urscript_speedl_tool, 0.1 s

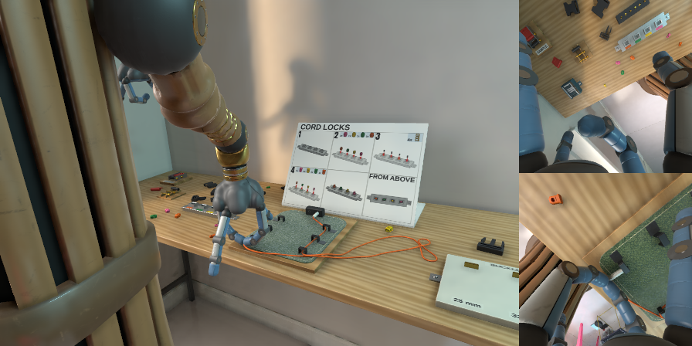R -69 393 748, 2 100 5, 87 0 -49, 0, tips 0 -7 163, 137 0 165, -1 9 164, -132 0 168. L -400 75 1119, 0 100 0, 93 0 -36, 195, tips 0 110 179, 144 0 159, 0 -110 179, 26 0 114. Base. Camera 419, -2 27 96, 100 8 0

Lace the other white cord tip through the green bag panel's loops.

speedl(in_tool([0.000, 0.001, 0.009, 0.00, 0.00, 0.00]), a=5) # right
rq_move(255) # right
set_thumb([0.000, 0.000, 0.000]) # right
set_index([0.000, 0.000, 0.000]) # right
set_middle([0.000, 0.000, 0.000]) # right
set_ring([0.000, 0.000, 0.000]) # right
speedl(in_tool([0.000, 0.000, 0.000, 0.00, 0.00, 0.00]), a=5) # left
rq_move(0) # left
set_thumb([0.000, 0.000, 0.000]) # left
set_index([0.000, 0.000, 0.000]) # left
set_middle([0.000, 0.000, 0.000]) # left
set_ring([0.000, 0.000, 0.000]) # left
set_base([0.000, 0.000, 0.00])
